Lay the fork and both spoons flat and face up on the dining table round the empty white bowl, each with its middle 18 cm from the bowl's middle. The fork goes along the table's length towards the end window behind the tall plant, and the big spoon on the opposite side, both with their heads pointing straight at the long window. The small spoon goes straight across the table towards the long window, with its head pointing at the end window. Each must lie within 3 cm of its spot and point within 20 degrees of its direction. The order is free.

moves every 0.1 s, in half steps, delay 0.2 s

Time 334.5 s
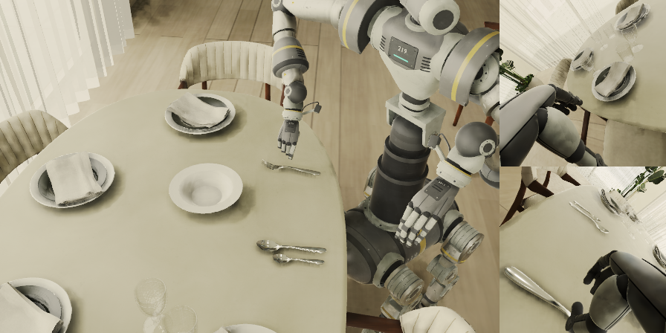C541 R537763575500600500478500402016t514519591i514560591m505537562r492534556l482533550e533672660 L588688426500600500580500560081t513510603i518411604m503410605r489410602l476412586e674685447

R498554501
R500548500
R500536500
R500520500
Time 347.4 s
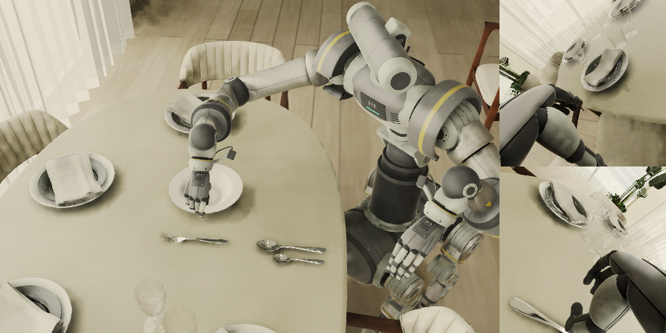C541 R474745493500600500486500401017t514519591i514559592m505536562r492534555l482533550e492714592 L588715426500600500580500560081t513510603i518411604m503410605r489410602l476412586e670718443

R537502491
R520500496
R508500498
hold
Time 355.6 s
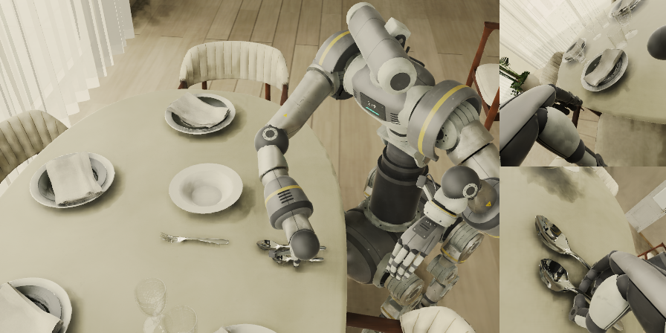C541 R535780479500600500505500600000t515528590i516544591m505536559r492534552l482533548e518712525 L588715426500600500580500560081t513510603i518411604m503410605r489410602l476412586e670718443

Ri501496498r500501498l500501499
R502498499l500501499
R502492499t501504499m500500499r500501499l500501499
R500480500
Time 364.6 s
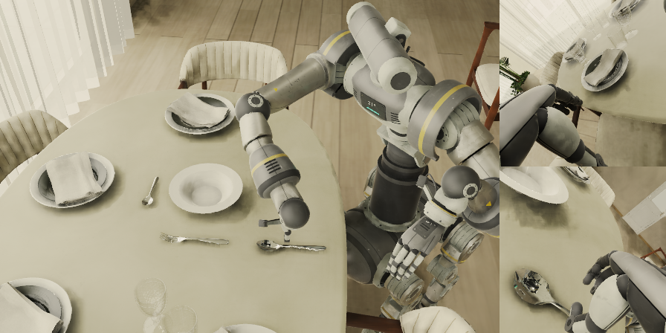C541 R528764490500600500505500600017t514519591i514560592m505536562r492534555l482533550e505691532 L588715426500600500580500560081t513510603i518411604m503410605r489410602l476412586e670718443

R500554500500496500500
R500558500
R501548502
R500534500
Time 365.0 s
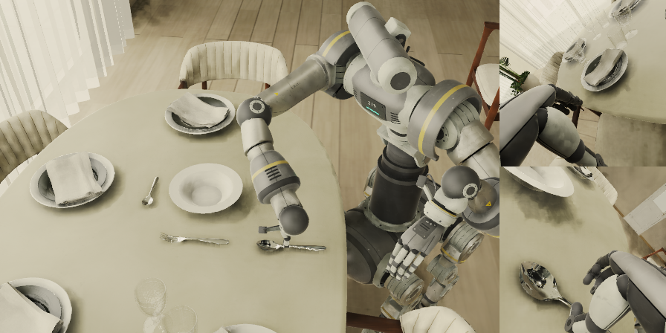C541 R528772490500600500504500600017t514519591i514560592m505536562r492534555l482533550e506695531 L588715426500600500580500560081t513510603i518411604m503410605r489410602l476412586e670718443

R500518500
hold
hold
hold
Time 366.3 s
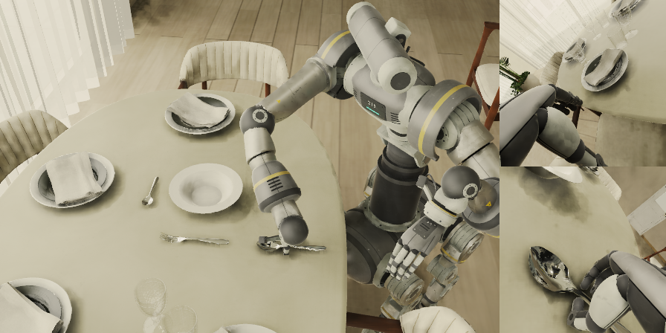C541 R528779490500600500503500600006t514524591i515550592m505536562r492534555l482533550e508700530 L588715426500600500580500560081t513510603i518411604m503410605r489410602l476412586e670718443

Rt500501498i500498498
Rt501503498i501497497m500500498r500500498l500500498
Rt501504498m500500497
Rt501504499i501496499r500500498
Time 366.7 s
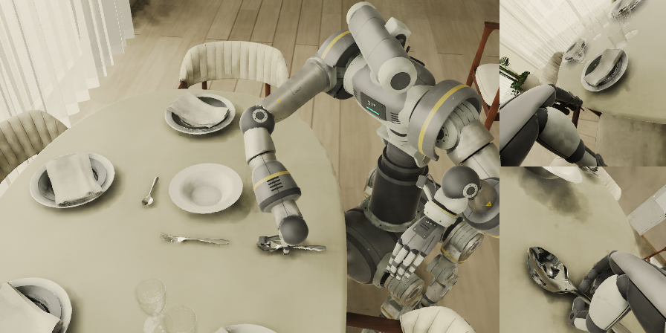C541 R528779490500600500503500600004t514525591i516546592m505536562r492534555l482533550e508700530 L588715426500600500580500560081t513510603i518411604m503410605r489410602l476412586e670718443

Rt500504499m500500497r500500498l500500498
Ri500495498r500500498
Rt500505498m500500497r500500498l501500498
Rr500500498l501501498
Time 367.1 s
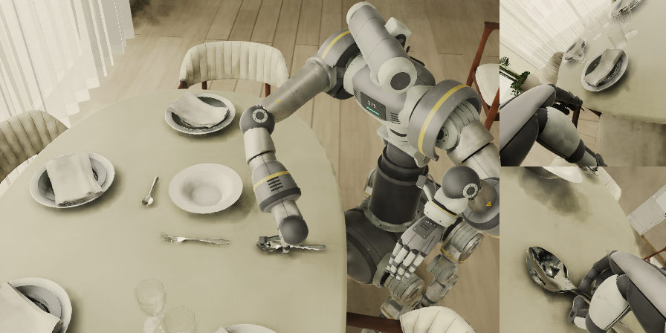C541 R528780490500600500503500600003t515526590i516546592m505537559r492534553l482533548e508700530 L588715426500600500580500560081t513510603i518411604m503410605r489410602l476412586e670718443

R500496500m500500498r499500498
R500488500
R500472500m500501498r500501498l500501499
R500454500
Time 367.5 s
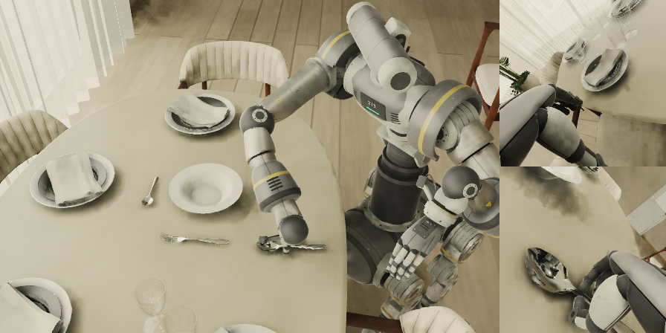C541 R528779490500600500503500600002t514526590i516546592m505537556r492534550l483534545e508700531 L588715426500600500580500560081t513510603i518411604m503410605r489410602l476412586e670718443

R500442500
R500440500
R500454500
R500478500
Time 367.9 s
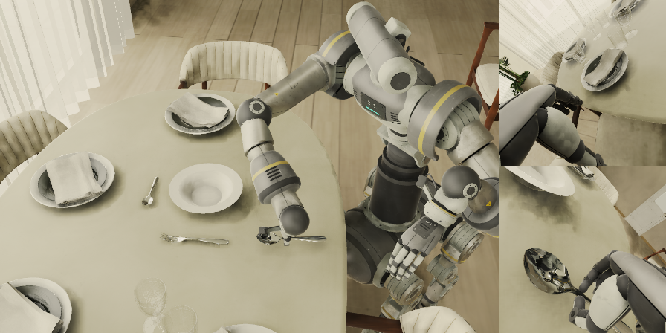C541 R528769490500600500503500600002t514527590i516545592m505538554r492535549l482535544e506695532 L588715426500600500580500560081t513510603i518411604m503410605r489410602l476412586e670718443

R500494500
hold
hold
R492488515
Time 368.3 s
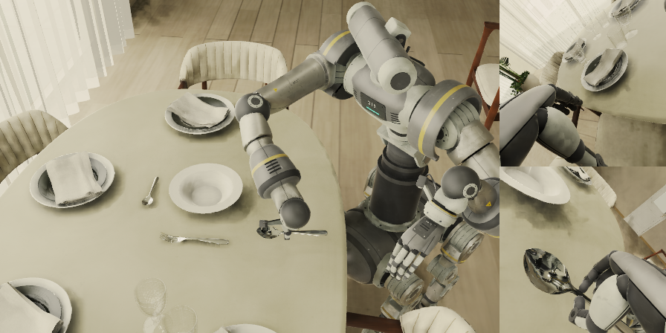C541 R528764490500600500503500600002t514527590i516545592m505538554r492535549l482535544e505691532 L588715426500600500580500560081t513510603i518411604m503410605r489410602l476412586e670718443

R481476533
R468468553e462466549
R460468570500502500500e455464566
R452474583500504500500e452468583
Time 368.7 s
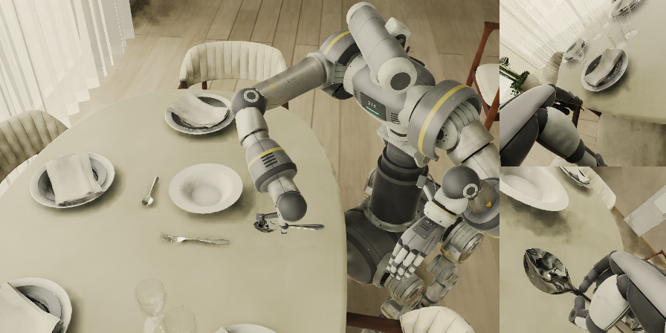C541 R525761495500600500503500600002t514527590i516545592m505538554r492535549l482535544e502689536 L588715426500600500580500560081t513510603i518411604m503410605r489410602l476412586e670718443

R446482593e455474593
R446490598500502500500
R446496598502504499500
R443498596
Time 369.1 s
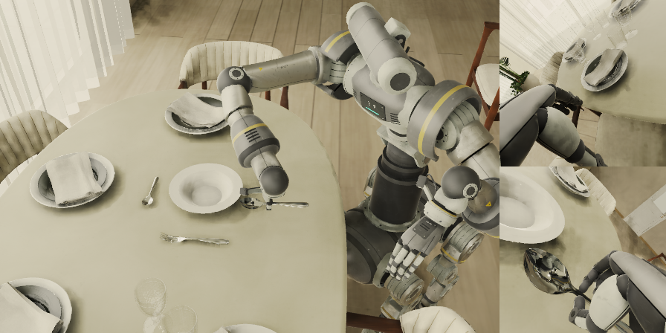C541 R515756513500600500505500600002t514527590i516545592m505538554r492535549l482535544e492682552 L588715426500600500580500560081t513510603i518411604m503410605r489410602l476412586e670718443

R443500596500502500500
R446500598500502500500e489486603
R446500598e497486601
R443498596501504502500e503490601
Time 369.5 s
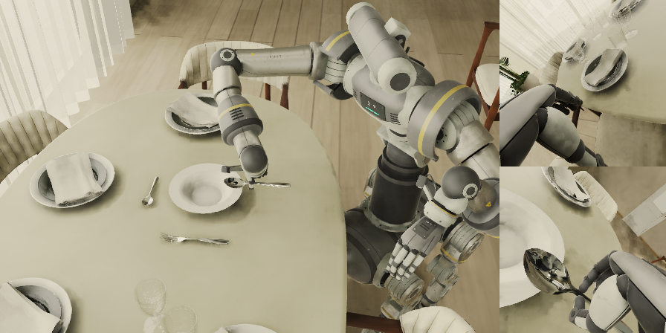C541 R503756534500600499507501600002t514527590i516545592m505538554r492535549l482535544e487680575 L588715426500600500580500560081t513510603i518411604m503410605r489410602l476412586e670718443

R444500598e510496603
R444500598502502499500e516498602
R443500596502502499500e522500596
R445502596500504500500e527504592
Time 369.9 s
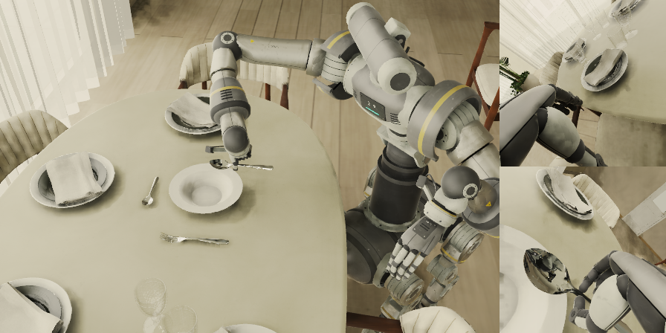C541 R491756555500600500509500600002t514527590i516545592m505538554r492535549l482535544e487678597 L588715426500600500580500560081t513510603i518411604m503410605r489410602l476412586e670718443

R445504596e530506587
R447520595501502502500e530512572
R450538586502502501500e528526560
R462556568502504499500e517534535
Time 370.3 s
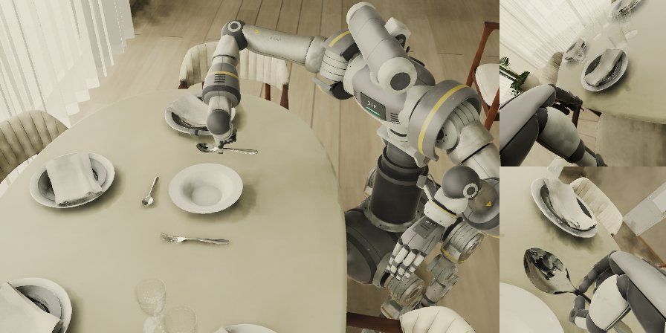C541 R479757576500600499512501599002t514527590i516545592m505538554r492535549l482535544e492679617 L588715426500600500580500560081t513510603i518411604m503410605r489410602l476412586e670718443

R474572547e505536511
R485572521e499534498
R496562507e494526487
R501546502
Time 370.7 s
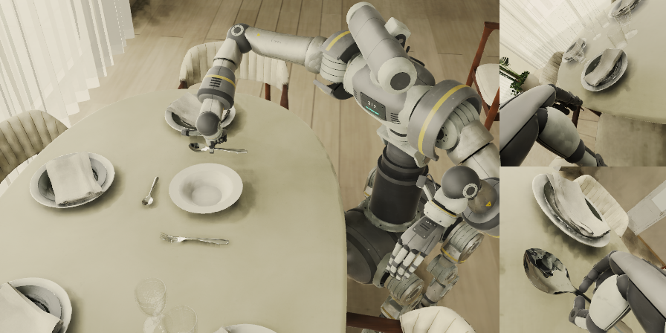C541 R471770589501600500514499599002t514527590i516545592m505538554r492535549l482535544e496685625 L588715426500600500580500560081t513510603i518411604m503410605r489410602l476412586e670718443

R498534501
R499518498
hold
hold
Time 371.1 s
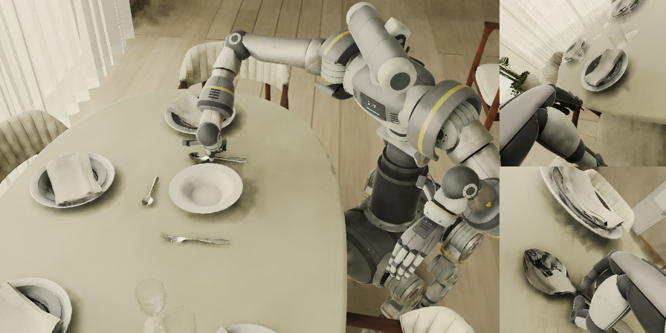C541 R471779589501600500513500599002t514527590i516545592m505538554r492535549l482535544e495689622 L588715426500600500580500560081t513510603i518411604m503410605r489410602l476412586e670718443

hold
R500502500t501503499
Rt500501500i500499500
R500504500t500499500i500501500
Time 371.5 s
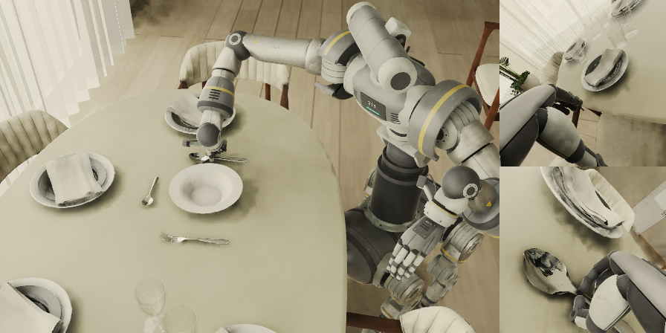C541 R471779589500600500513500599002t514527590i516545592m505538554r492535549l482535544e495690622 L588715426500600500580500560081t513510603i518411604m503410605r489410602l476412586e670718443

hold
R500502500500502500500t500498500
Ri500501500
Rt500496501i500503500
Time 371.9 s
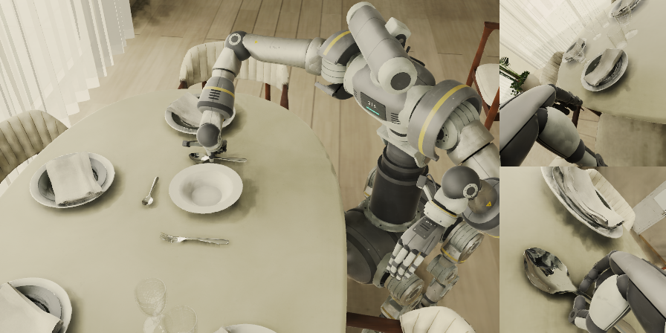C541 R471780589500600500513500599004t514526589i516547592m505538554r492535549l482535544e495690622 L588715426500600500580500560081t513510603i518411604m503410605r489410602l476412586e670718443

R500498500t500493501i499510499m500499502r500500502l500500501
R500482500t499491501i498513500m500500505l500499503
R500462500t499495500i498509500m500500505r500498503
R500440500t500499500i499504500m500500505r500498503l500500502
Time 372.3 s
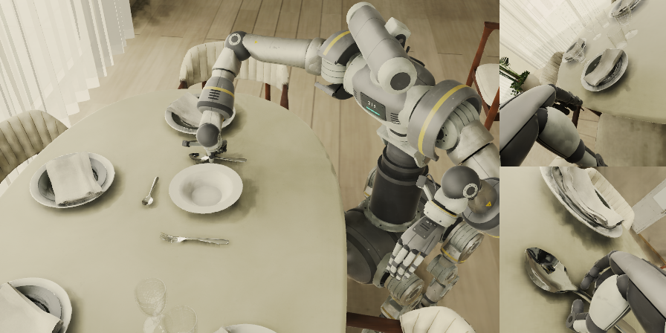C541 R471779589500600500514500599012t514520590i515553591m505537555r492535550l482535545e495690622 L588715426500600500580500560081t513510603i518411604m503410605r489410602l476412586e670718443

R502424499t500502500m500499504r500498503l500500501
R506412500r500500502l500500501
R515406500500500500500t500502500r500501503l500499503
R526410496
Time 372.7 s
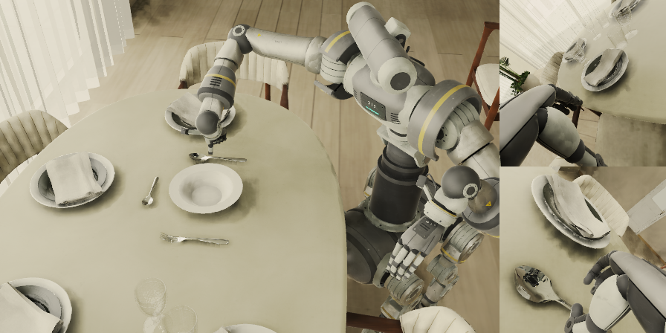C541 R472765589500600500514500599018t514518590i514560591m505536562r492533553l482534547e497686627 L588715426500600500580500560081t513510603i518411604m503410605r489410602l476412586e670718443

R540424494
R553456495
R559484495
R553496495
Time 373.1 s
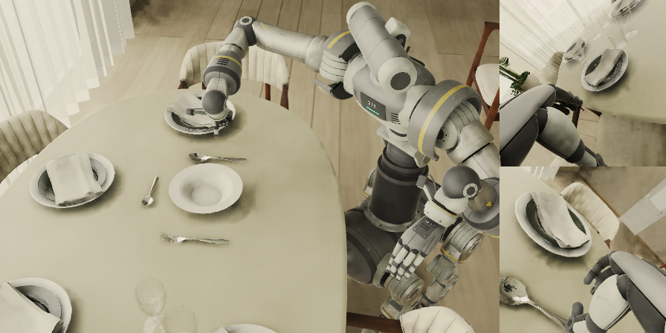C541 R478748588500600500514500599016t514519590i514560591m505536562r492534556l482533550e501683634 L588715426500600500580500560081t513510603i518411604m503410605r489410602l476412586e670718443

R540500494
R522500498e500494500
hold
hold
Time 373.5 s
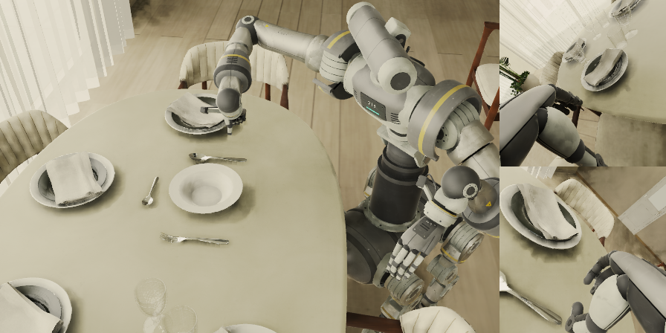C541 R488747587500600500514500599016t514519590i514560591m505536562r492534556l482533550e503683636 L588715426500600500580500560081t513510603i518411604m503410605r489410602l476412586e670718443

R500502500
hold
hold
hold
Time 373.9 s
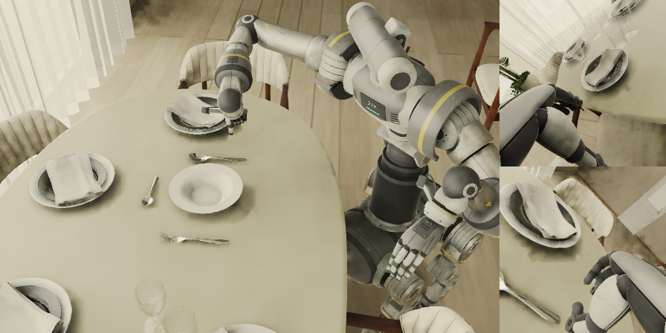C541 R489747587500600500514500599016t514519590i514560591m505536562r492534556l482533550e503683636 L588715426500600500580500560081t513510603i518411604m503410605r489410602l476412586e670718443

hold
hold
hold
hold
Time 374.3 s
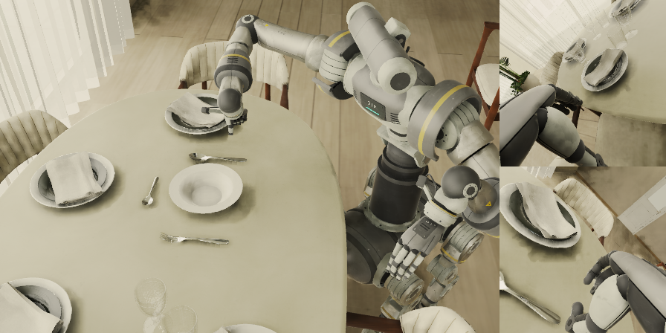C541 R489747587500600500514500599016t514519590i514560591m505536562r492534556l482533550e503683636 L588715426500600500580500560081t513510603i518411604m503410605r489410602l476412586e670718443

done
